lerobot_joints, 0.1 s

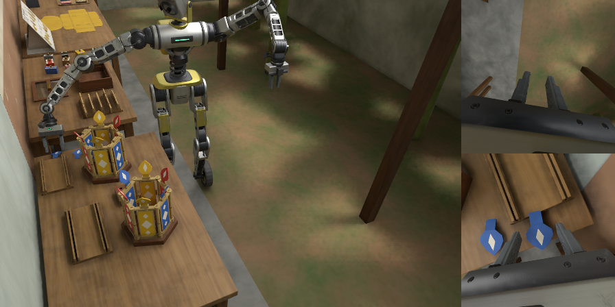R joints 9 74 -58 32 -14 42 -84, 278 -722 38, 50 -3 -87, -9 -100 -2, 64. L joints -34 133 16 91 127 -67 17, 452 393 340, 1 0 -100, -7 100 0, 30. Torso joints 471. Base. Camera 1920 -434 1233, -72 30 -63, 34 94 5
{"right_j1.pos": 9.0, "right_j2.pos": 73.8, "right_j3.pos": -58.4, "right_j4.pos": 32.0, "right_j5.pos": -14.0, "right_j6.pos": 41.8, "right_j7.pos": -83.5, "right_grip.pos": 58, "left_j1.pos": -34.0, "left_j2.pos": 133.3, "left_j3.pos": 16.0, "left_j4.pos": 90.8, "left_j5.pos": 127.2, "left_j6.pos": -67.4, "left_j7.pos": 16.6, "left_grip.pos": 27, "t1.pos": 470.7, "forward.pos": 0.0, "left.pos": 0.0, "turn_left.pos": 0.0}

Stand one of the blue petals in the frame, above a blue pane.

{"right_j1.pos": 10.1, "right_j2.pos": 71.5, "right_j3.pos": -58.4, "right_j4.pos": 28.9, "right_j5.pos": -14.8, "right_j6.pos": 42.7, "right_j7.pos": -84.3, "right_grip.pos": 58, "left_j1.pos": -34.0, "left_j2.pos": 133.3, "left_j3.pos": 16.0, "left_j4.pos": 90.8, "left_j5.pos": 127.2, "left_j6.pos": -67.4, "left_j7.pos": 16.6, "left_grip.pos": 27, "t1.pos": 470.7, "forward.pos": 0.0, "left.pos": 0.0, "turn_left.pos": 0.0}
